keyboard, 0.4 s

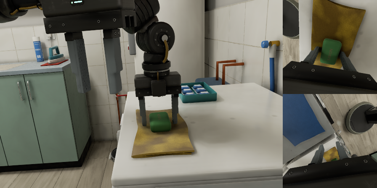R -65 73 314, 1 100 0, -94 0 33, 40. L 30 235 554, 0 100 0, 100 0 1, 68. Camera 266, -2 28 96, 100 7 0

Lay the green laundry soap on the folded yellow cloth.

L> r12 z4
